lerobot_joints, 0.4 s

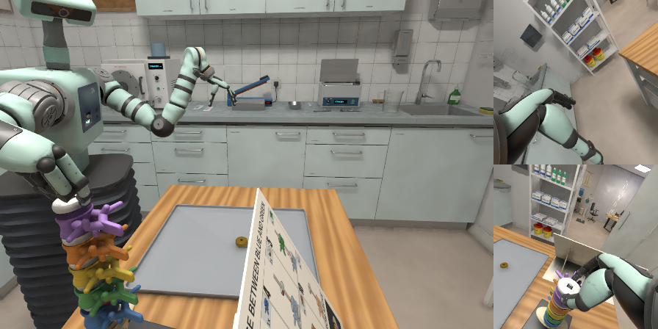R joints -21 73 72 80 127 -117 47, 269 -670 1153, 17 37 -91, 88 -47 -3, 16, tips 13 19 105, 13 59 105, 5 36 57. L joints 65 -14 25 108 44 -160 55, 535 167 1109, 0 0 -100, -100 0 0, 81, tips 13 10 103, 18 -89 104, 3 -90 105. Torso joints 270. Base. Camera 417 -988 1305, 17 91 -37, 98 -19 -1
{"right_j1.pos": -20.7, "right_j2.pos": 73.4, "right_j3.pos": 71.6, "right_j4.pos": 80.1, "right_j5.pos": 127.1, "right_j6.pos": -116.6, "right_j7.pos": 47.2, "right_grip.pos": 20, "right_thumb_x.pos": 13.2, "right_thumb_y.pos": 19.1, "right_thumb_z.pos": 104.5, "right_index_x.pos": 13.0, "right_index_y.pos": 59.1, "right_index_z.pos": 104.9, "right_middle_x.pos": 5.3, "right_middle_y.pos": 36.5, "right_middle_z.pos": 57.2, "left_j1.pos": 64.5, "left_j2.pos": -14.2, "left_j3.pos": 24.6, "left_j4.pos": 107.7, "left_j5.pos": 43.5, "left_j6.pos": -160.2, "left_j7.pos": 55.3, "left_grip.pos": 100, "left_thumb_x.pos": 12.8, "left_thumb_y.pos": 10.3, "left_thumb_z.pos": 103.3, "left_index_x.pos": 17.8, "left_index_y.pos": -89.0, "left_index_z.pos": 104.3, "left_middle_x.pos": 3.4, "left_middle_y.pos": -89.5, "left_middle_z.pos": 105.3, "t1.pos": 270.4, "forward.pos": 0.0, "left.pos": 0.0, "turn_left.pos": 0.0}

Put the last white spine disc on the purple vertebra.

{"right_j1.pos": -20.6, "right_j2.pos": 72.7, "right_j3.pos": 71.3, "right_j4.pos": 80.6, "right_j5.pos": 126.6, "right_j6.pos": -116.2, "right_j7.pos": 46.9, "right_grip.pos": 2, "right_thumb_x.pos": 12.8, "right_thumb_y.pos": 23.2, "right_thumb_z.pos": 103.2, "right_index_x.pos": 13.4, "right_index_y.pos": 55.0, "right_index_z.pos": 104.2, "right_middle_x.pos": 5.2, "right_middle_y.pos": 36.5, "right_middle_z.pos": 57.3, "left_j1.pos": 64.5, "left_j2.pos": -14.2, "left_j3.pos": 24.6, "left_j4.pos": 107.7, "left_j5.pos": 43.5, "left_j6.pos": -160.2, "left_j7.pos": 55.3, "left_grip.pos": 100, "left_thumb_x.pos": 12.8, "left_thumb_y.pos": 10.3, "left_thumb_z.pos": 103.3, "left_index_x.pos": 17.8, "left_index_y.pos": -89.0, "left_index_z.pos": 104.3, "left_middle_x.pos": 3.4, "left_middle_y.pos": -89.5, "left_middle_z.pos": 105.3, "t1.pos": 270.4, "forward.pos": 0.1, "left.pos": 0.1, "turn_left.pos": 0.0}
